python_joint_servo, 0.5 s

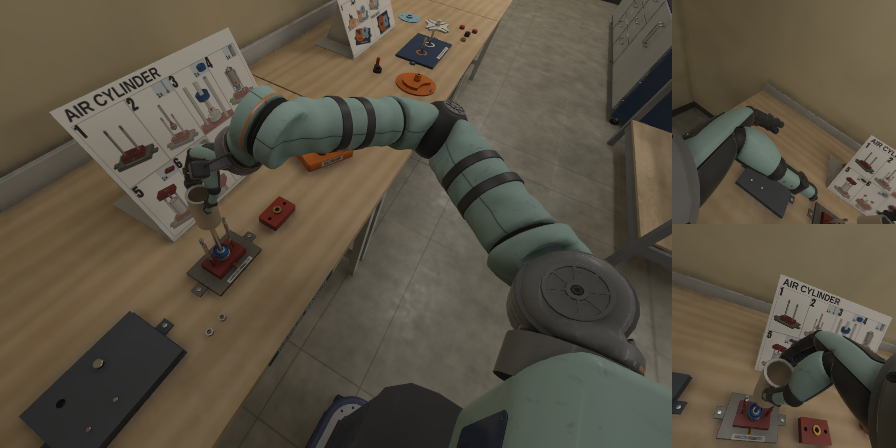R joints 79 64 -50 110 88 -92 117, 572 -160 215, 13 38 -92, 95 -33 0, 33, tips 12 12 105, 17 58 106, 3 58 105. L joints 75 73 -26 134 -151 105 -65, 481 153 353, 52 -74 -43, -70 -66 28, 81, tips 13 10 103, 18 -89 104, 3 -89 105. Torso joints 231. Base. Camera 255 17 596, 24 -54 -81, -85 -52 10
right.servo_j([1.374, 1.120, -0.868, 1.914, 1.530, -1.608, 2.040])
right.gripper.move(0.033)
right.move_thumb(0.012, 0.012, 0.105)
right.move_index(0.017, 0.058, 0.106)
right.move_middle(0.003, 0.058, 0.105)
left.servo_j([1.303, 1.270, -0.447, 2.340, -2.629, 1.836, -1.143])
left.gripper.move(0.081)
left.move_thumb(0.013, 0.010, 0.103)
left.move_index(0.018, -0.089, 0.104)
left.move_middle(0.003, -0.089, 0.105)
torso.move(0.231)
base.move(0.000, 0.000, 0.000)

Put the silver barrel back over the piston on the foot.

right.servo_j([1.253, 1.085, -0.905, 1.932, 1.362, -1.524, 2.042])
right.gripper.move(0.019)
right.move_thumb(0.014, 0.038, 0.098)
right.move_index(0.017, 0.041, 0.100)
right.move_middle(0.003, 0.050, 0.103)
left.servo_j([1.303, 1.271, -0.447, 2.341, -2.629, 1.836, -1.143])
